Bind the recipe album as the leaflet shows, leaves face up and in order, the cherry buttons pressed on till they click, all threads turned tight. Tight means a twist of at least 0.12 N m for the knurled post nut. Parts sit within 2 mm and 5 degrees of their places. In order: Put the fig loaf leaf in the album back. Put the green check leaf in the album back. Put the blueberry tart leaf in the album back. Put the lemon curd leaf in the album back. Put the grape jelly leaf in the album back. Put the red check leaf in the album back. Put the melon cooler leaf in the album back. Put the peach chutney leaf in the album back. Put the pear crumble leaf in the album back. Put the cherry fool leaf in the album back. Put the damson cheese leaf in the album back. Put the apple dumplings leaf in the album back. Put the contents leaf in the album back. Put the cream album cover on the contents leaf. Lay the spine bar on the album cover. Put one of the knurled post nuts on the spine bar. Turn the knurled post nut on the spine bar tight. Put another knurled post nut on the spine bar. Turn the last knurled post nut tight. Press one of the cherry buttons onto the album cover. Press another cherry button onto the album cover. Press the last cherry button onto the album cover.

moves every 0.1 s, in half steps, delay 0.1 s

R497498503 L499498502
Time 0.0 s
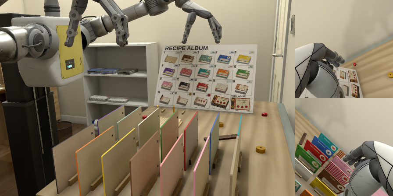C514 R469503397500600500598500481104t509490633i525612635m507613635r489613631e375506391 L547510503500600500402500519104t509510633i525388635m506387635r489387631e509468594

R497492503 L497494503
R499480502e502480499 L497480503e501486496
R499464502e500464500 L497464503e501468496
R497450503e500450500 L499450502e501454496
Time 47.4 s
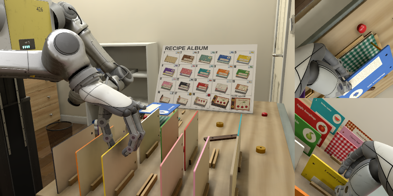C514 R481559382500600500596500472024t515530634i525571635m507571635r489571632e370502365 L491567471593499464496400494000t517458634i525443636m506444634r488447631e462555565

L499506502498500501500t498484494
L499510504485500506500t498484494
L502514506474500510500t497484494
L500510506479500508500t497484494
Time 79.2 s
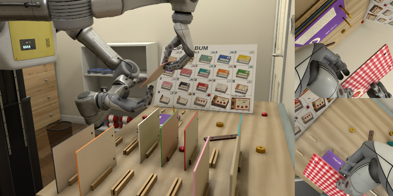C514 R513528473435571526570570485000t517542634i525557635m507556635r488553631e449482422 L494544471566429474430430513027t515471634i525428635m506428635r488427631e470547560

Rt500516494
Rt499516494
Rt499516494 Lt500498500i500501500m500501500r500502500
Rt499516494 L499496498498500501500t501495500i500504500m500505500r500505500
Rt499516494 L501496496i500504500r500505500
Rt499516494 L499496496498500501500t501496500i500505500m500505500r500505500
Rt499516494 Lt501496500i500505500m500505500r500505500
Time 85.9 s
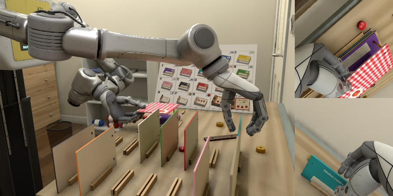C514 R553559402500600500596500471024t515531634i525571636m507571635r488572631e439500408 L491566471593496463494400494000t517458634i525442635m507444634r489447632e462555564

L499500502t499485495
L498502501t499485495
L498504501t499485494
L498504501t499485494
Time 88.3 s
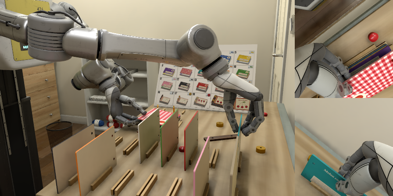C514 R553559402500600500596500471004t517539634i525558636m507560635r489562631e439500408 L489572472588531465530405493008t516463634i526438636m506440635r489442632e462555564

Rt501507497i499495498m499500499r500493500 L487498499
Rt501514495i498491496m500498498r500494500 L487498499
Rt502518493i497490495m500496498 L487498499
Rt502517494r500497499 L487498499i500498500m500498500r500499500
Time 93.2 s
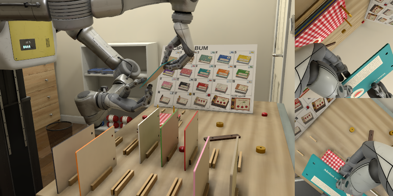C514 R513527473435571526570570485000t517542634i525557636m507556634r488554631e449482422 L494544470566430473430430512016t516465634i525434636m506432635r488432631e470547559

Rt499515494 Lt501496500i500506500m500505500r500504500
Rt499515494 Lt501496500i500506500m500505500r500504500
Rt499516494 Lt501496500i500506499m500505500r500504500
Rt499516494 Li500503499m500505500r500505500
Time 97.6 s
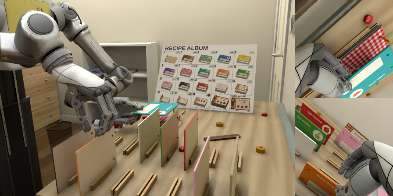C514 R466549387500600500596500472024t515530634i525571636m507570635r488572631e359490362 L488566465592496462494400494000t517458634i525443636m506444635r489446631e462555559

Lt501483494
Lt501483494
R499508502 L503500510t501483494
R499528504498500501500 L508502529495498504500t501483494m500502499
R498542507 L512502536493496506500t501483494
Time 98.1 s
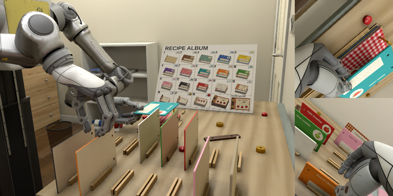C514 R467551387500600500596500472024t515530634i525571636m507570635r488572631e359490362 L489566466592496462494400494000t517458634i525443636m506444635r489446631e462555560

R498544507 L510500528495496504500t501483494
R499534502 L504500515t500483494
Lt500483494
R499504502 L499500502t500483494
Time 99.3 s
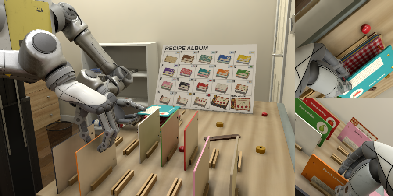C514 R467559387500600500596500472024t515530634i525571636m507570635r488572631e359496363 L491569471593498464498400501000t517458634i525443636m506444635r489446631e461556566

Lt500483494
Lt500483494
Lt500483494
Lt500483494
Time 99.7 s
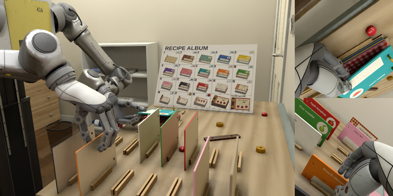C514 R467559387500600500596500472024t515530634i525571636m507570635r488572631e359496363 L491569472593498464502401510000t517458634i525443636m506444635r489446631e460557570

Rt500503500i500496500m500497500r500497500 Lt500491497i499507498m500501500r500501499
Rt501505500i500495500m500495500r500495500 Lt500499500i500501500m500501500r500501500
Ri500494500m500495500r500495500 L499498502502500508500t500501500i500499500m500499500r500499500
Rt501504500i500494500m500495500r500495500 L497500503508500521500
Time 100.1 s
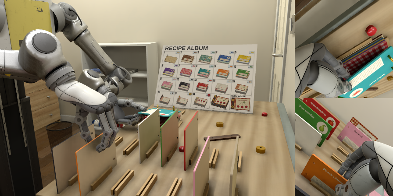C514 R467559387500600500596500472019t516533634i525568636m507568635r488569631e359496363 L491569472593498464502401510000t517459635i526443637m507444635r489446631e460557570

Rt501503500i500494500m500495500r500495500 L496500501513500532500t500500499i500499500m500498500r500498500
Rt501503500i500494500m500495500r500495500 L494500500514500535500i500499500
Rt501503500i500494500m500495500r500495500 L494500500515500537500t499504500i499496500m500496500r500495500
Rt501503501i500494500m500495500r500495500 L492502500515500537500t499505500i500491500m500495500r500494500
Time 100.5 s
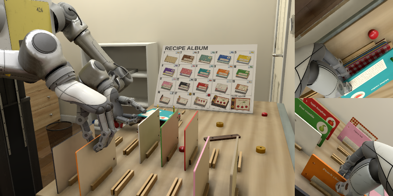C514 R467559387500600500596500472006t516538634i525559636m507561635r488562631e359496363 L490571471591521465523403501003t517460634i526441637m507442635r489443632e461556567

Rt501503501m500495500r500495500 L490500501511498532500t500503500i500495499r500492500
Rt500501500i500497499m500499500r500495500 L490498501507498519500t500500499i500498499m500497500r500496500
Rt501507497i499495498m500499499r500493500 L490498501t500499500
Rt501513494i498492496m499498498 L490498501501500502500
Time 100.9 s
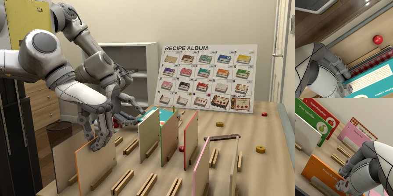C514 R467559387500600500596500472001t517539635i525556636m507556635r488556632e359496363 L488572471586540468541409494012t516464634i525436635m507436635r489435632e462555563

Rt502517493i497489495m499497497 L488498501
Rt501516494m500497498r500496498 L488498501
R499498502500502500500t501516494i498490496m500498499 L488498501
Rt501516495 L488498501
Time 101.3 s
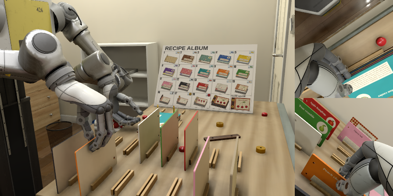C514 R467559387500600500596500472000t517541634i524555635m506555634r488553632e359496363 L486572471585541468541409494012t516463634i525436635m507436635r489435631e461556562

Rt501516494 L490498501
Rt501516494
Rt501516494 L497498503
Rt501516494
Rt501516494r501496498
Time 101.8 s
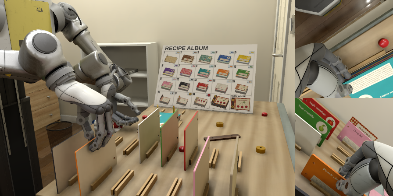C514 R467559387500600500596500471000t517541634i525555636m506555634r488553632e359496363 L484572471585541468541409494012t516463634i525436635m507436635r489435631e461556561

R499476502t501516494 L497490503498500494500t500503500i500497500m500497501r500497500
R499432502t501516494 L493472504496500480500t499506500i500493500m500493501r500493500
R499392502t501516494 L487454506495498468500t499507500i500493500m500493500r500492500
R499376504t501516495 L486448508493498462500m500495500
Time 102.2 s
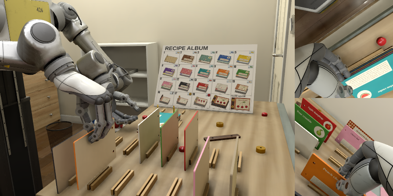C514 R467551387500600500596500471000t517541634i525556636m506555634r489552632e359493362 L484568471589533467533406496020t516467634i525431635m507431636r489431631e461556561

R500378508501500502500t501515495 L488452508493498460500
R506380515501500504500t501516495e518434499 L493458506493498462500
R520398534502498508500t500516494 L501464502493498462500
R541432563506498515500t500516494 L509474502493500462500
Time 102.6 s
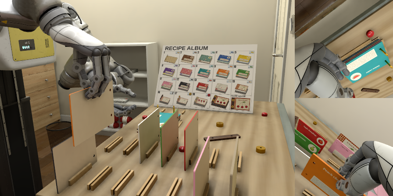C514 R467526389499600500596501471000t517541634i525556636m506555634r489552631e360479361 L482557472594507467507400501027t515471634i525428635m507428635r489427632e463554560

R559468589511498522500t500516494 L515482502493500460500
R567488601510498526500t500515494 L519486501493500462500
R565496604510498526500t500515494 L519486501493498462500
R563498603510500526500t500515494 L518484499495498462500
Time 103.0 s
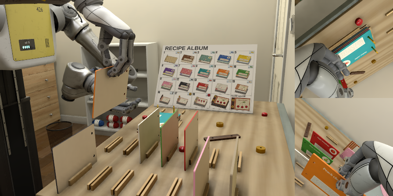C514 R479521406483598506595518473000t517541634i525556636m506555634r489552631e382479364 L485553472593480468480402505027t515471634i525428635m507428636r489427632e467551560

R563498603509500524500t500515495m500499500 L518484499493500462500e510490499
R564500604509498524500t500515495 L520484498493500462500e500500506
R565500604511498524500t500515495 L521486500493500462500e496504507
R565502604511498524500t500516494 L521486500493500462500
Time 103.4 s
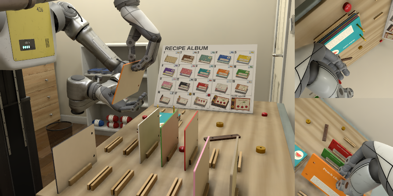C514 R491521427465593513590537476000t517541634i525556636m506555634r489552631e409481375 L489549471584454471455411509027t515471634i525428635m507428636r489427632e468549560

R565502602511498524500t500516494 L521486500493500462500
R563502603509498524500t500516494 L522484498495498462500
R563502603509500523500t500515494 L518486499495500468500
R563502603511500522500t500515494 L506492500497500484500
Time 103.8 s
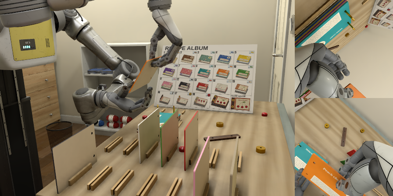C514 R504521448448583520581555480000t517541634i525556636m506555634r489552631e431480394 L493545470569433474433427512027t515471634i525428635m507428636r489427632e470547560

R558504600511500522500t500515494m500498499
R549508596508498521500t500515495
R530518581506500515500t500515495e546496601
R497530553504500507500t500515495
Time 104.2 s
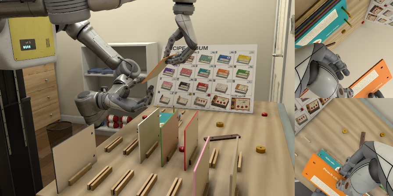C514 R514522466437573524572568485000t517541634i525556636m506555634r489552631e448479419 L494544471566430474430430513027t515471634i525428635m507428636r489427632e471547559

R477530521t500516495
R478518502t500516494 L497498497
R491502498t500516494
Rt500515494
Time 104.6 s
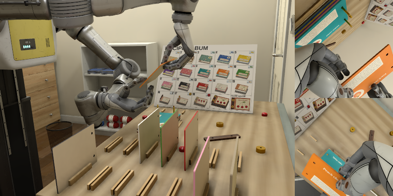C514 R513527473434571525570570486000t517541634i525556636m506555634r489552631e449481422 L494544470566430474430429512027t515471634i525428635m507428636r489427632e470546559

Rt500515495
Rt500515495 Lt501496500i500503500m500504500r500504500
Rt500515495 L496496501t501494500i500505500m500505500r500505500e497506503
Rt500516494 L496496501i500505500m500506500r500505500e491512505
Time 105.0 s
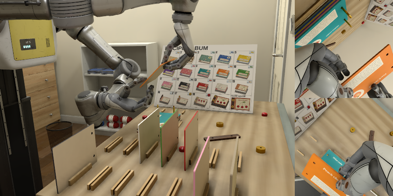C514 R513527474434571525570570486000t517541634i525556636m506555634r489552631e449481422 L494544471566430474430429513023t515469634i525430635m507430636r489429632e471546559

Rt500516494m500499500 L497496503502498499500t501495500i500505500m500506500r500506500e487514506
Rt500516494 Lt501496500i500505500m500506500r500506500e489512505
Rt500515494 L496498501499500498500t501496500i500505500m500506500r500506500
Rt500515494 Lt501496500i500506500m500506500r500506500
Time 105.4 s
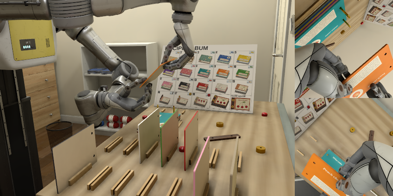C514 R513527473434571526570570486000t517541634i525556636m506555635r489552631e449482422 L494544471567430474430429511010t516463634i525436636m507437636r489436632e468549561

Rt500515494 Lt501496500i500506500m500506500r500506500
Rt500515495 Lt501496500i500506500m500505500r500506500
Rt499515495 L498498501i500502500
Rt499515495 Lt501494498i499504498m500502499r500505500
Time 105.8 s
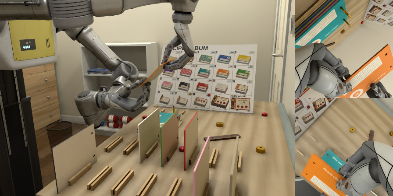C514 R513527473434571526570570486000t517541634i525556636m506555635r489552631e449482422 L494544471566429474430430512001t517460635i525442636m507444636r489444632e468549561

Rt499515494 Lt501487495i498507497m500503498
Rt499515494m500498499 Lt502482493i498510496m499504497
Rt499515494 Lt502483493i498509496r500504498
Rt499515495 Lt502483494i498510496m500505497
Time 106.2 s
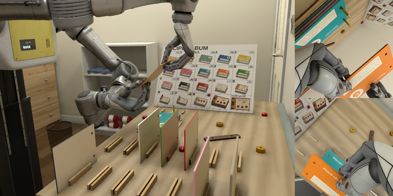C514 R513527473434571526570570486000t517541634i525556636m506555634r489552631e449482422 L494544471566429474430430512000t517458634i525442636m506444635r489447632e468549561

Rt499515495 Lt501483494
Rt499515495m500499499 Lt501483494m500505498
Rt499516494 Lt501483494r500503499
Rt499516494 L496498499t501483494
Rt499515494 Lt501483494
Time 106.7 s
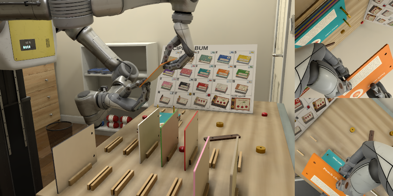C514 R513527473434571526570570486000t517541634i525556636m506555634r489552631e449482422 L494544471566429475430430512000t517458634i525442636m507445635r489447632e468549561

Rt499515494 Lt501483494
Rt499515494 L498500501t501483494
Rt499512496i498492497r500497499 Lt501483494
Rt500505499i499497499m500499500r500499500 Lt501483494r500504498
Rt500499500i500501500m500501500r500501500 Lt501483494
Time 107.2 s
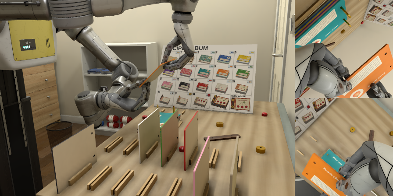C514 R513527473434571526570570486000t517541634i525556636m506555634r489552631e449482422 L494544471566429475430430512000t517458634i525442636m507445635r489447632e468549561

Lt501483494
R499496498i500501500m500501500r500501500 Lt501483494
R512482478498500494500t500499500m500502500r500502500 Lt501483494
R526468453494500487500t500498500i500502500m500503500r500503500 L498498499501500502500t501483494r500503499
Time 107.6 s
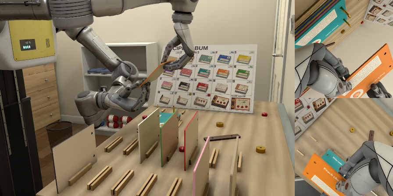C514 R513527473434571526570570486002t517539634i525558636m506556634r489553631e449482422 L494544471566429475430430512000t517458634i525442636m507445635r489448632e468549561

R517478430489502478500t499493500i501511500m500509500r500508500 L493506496504502513500t501483494i498511496
R495504418487502468500t498491500i500515500m500512501r500510500 L486514494505502526500t501483494
R480520410486502465500i500510499m500510501r500514500 L481520491508502533500t501483494
R478522409486502465500t499497500m500506501r500509500 L482520489508502535500t501483493
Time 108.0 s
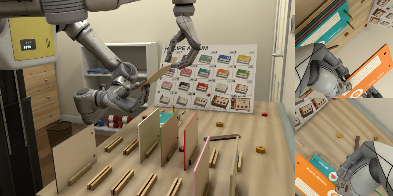C514 R517525461445581521579558481017t516533634i526567636m506565634r489561631e445480413 L493546470572436472437424511000t517458634i525443636m507445635r489448632e467550561

R479524412486502465500r500507500e435518411 L485520490509502537500t501483493m500504498
R479526414486502465500t500501500e432520418 L488520493508502535500t501483493
R479526414486502465500 L486520494508502535500t500483494
R479526414486502467500 L487520491508502535500t500483494
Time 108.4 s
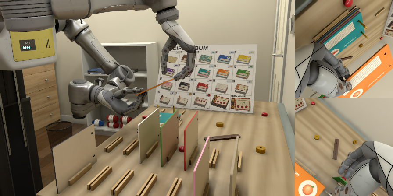C514 R514530442468594512591534475025t515530634i525571635m507570635r489571631e431484394 L490552468585458468458409507000t517458634i525443636m507445635r489448632e463554560

R479532412486500467500 L487526491509502537500t500483494
R480538416486500467500 L490532495508502535500t500482493
R484562438490502474500 L493540498508504533500t500482493
R491582463493502483500 L496546501507504531500t500482494
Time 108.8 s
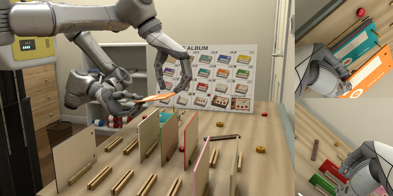C514 R511537423492600503596508472024t515530634i525571635m507571635r489572631e415491380 L488558466592483465482402502000t517458634i525443636m507445635r489448632e460557559

R498566486 L499534504506502521500t500483494r500503498
R499528498 L501514504t500483494
R499502502 Lt500483493
Lt500483493
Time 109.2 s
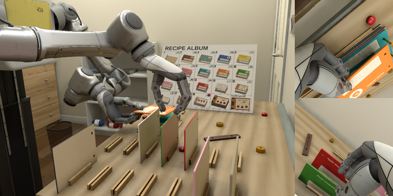C514 R511549418500600500596500472024t515530634i525571635m507571635r489572631e410499378 L488566466593498463497400498000t517458634i525443636m507445635r488448631e458558560

Lt500483494
Lt500483494
L501498504t500483494
Lt500482494r501502499
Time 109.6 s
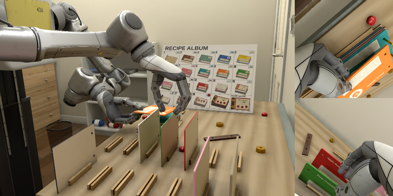C514 R511549418500600500596500471024t515530634i525571635m507571635r489572631e410499378 L488566465593498463497400498000t517458634i525443636m507445635r488448631e458558560

L501496504t500482494
Lt500482493r500502499
Lt500483493
Lt500483493
R499508502 L499500502501498498500t500483493
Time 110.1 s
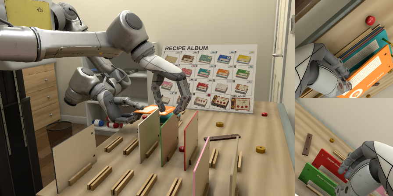C514 R511549418500600500596500472024t515530634i525571635m507571635r489572631e410499378 L489566466593498463497400498000t517458634i526443636m507445635r489448631e458558560

R499528504499500498500 L499500502507494494500t500483494m499503499
R500544506e500524508 L503500510508494493500t500483494
R499546504 L510500526505496496500t500483494
R499534502 L512502536t500482493
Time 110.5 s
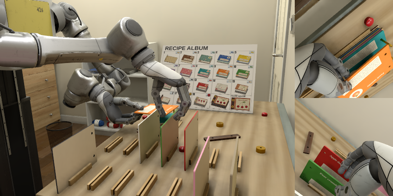C514 R511554418500600500596500472024t515530634i525571635m507571635r489572631e410502379 L489566466594497465494400494000t517458634i525443636m506445636r488448631e458558559

R499516504 L508502529t500482493
L502500514t500483493
R498498501 Lt500483493
Lt500483493
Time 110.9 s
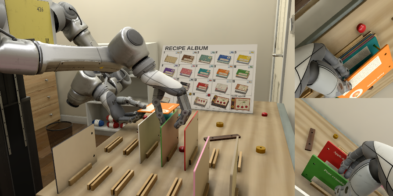C514 R511559419500600500596500472024t515530634i525571635m507571635r489572631e409505380 L491566471594497466494400493000t517458634i525443636m506445636r488448631e459557563

L498502501t500483493
L499504502t500483493
L499506502t500483494
L499504502t499483494
